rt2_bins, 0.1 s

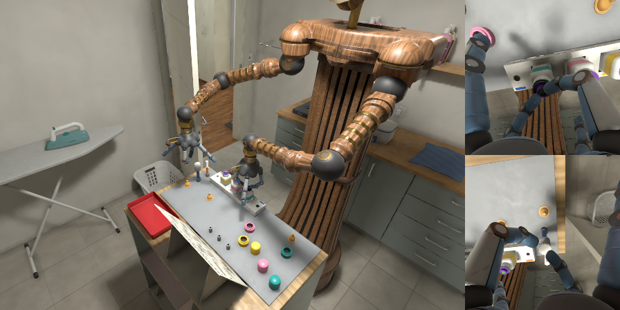R 600 -476 193, 0 0 -100, -79 -62 0, 26, tips 0 -23 163, 146 0 158, 0 23 163, -144 0 159. L 461 -144 130, 0 0 -100, 56 -83 0, 15, tips 0 17 164, 122 0 174, 0 -18 164, -121 0 174. Base. Camera 1236 554 1058, -56 -60 -57, -74 67 2

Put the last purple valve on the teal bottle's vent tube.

0 128 128 128 128 128 128 221 128 128 128 128 128 128 128 128 128 128 128 128 127 128 127 128 128 128 255 128 128 128 128 128 128 128 128 128 128 128 128 128 128 128
